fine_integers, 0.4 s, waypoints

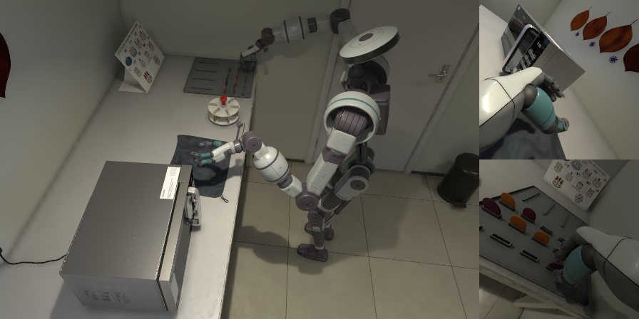R 761 -467 42, 0 0 -100, 97 26 0, 10, tips 22 40 153, 34 70 155, 9 70 155. L 647 481 191, 97 0 -26, 0 -100 0, 56, tips 21 -20 153, 34 -96 154, 9 -96 154. Base. Camera 40 1543 1439, 24 -64 -73, -93 -37 2
76064,-46715,4160,-19120,-24876,14,981,2168,3971,15310,3402,6992,15492,922,6993,15476,64748,48070,19067,-24897,12,-19124,5601,2136,-1968,15303,3366,-9628,15444,924,-9590,15444,0,0,0

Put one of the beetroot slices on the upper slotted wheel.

76078,-46733,4178,-19121,-24875,14,0,2178,4701,15314,3401,6443,15491,922,6546,15472,64730,48090,19060,-24898,13,-19122,5615,2162,-2027,15332,3362,-9659,15444,928,-9605,15449,2,-6,3
